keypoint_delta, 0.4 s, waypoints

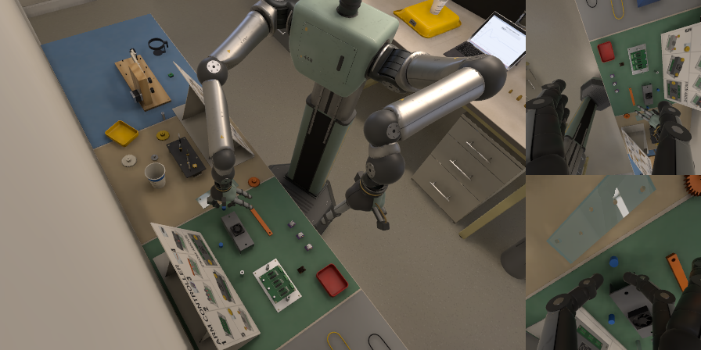R -49 1243 643, 0 100 1, 100 0 10, 28, tips 0 -23 145, 23 103 129, 0 22 147, -23 103 129. L 301 833 415, 0 100 0, -97 0 -23, 126, tips 0 76 145, 23 -74 147, 0 -74 147, -23 -74 147. Base. Camera 2160, 7 84 53, 100 -8 0

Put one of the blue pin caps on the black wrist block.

R501503503496501499505501500t500500500i500500500m500500500r500500500 L500500500
